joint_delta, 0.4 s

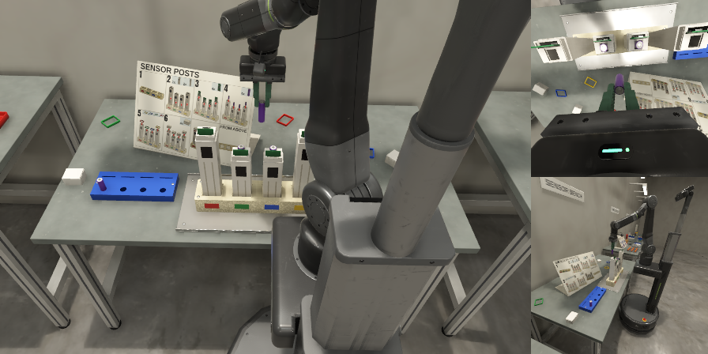R joints -34 20 100 0 60 34, 418 164 337, 0 1 -100, 0 100 1, 17. Torso joints 499. Base. Camera -431 152 926, 70 0 -72, 2 -100 2

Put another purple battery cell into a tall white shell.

R603380550496574399492 B500500500
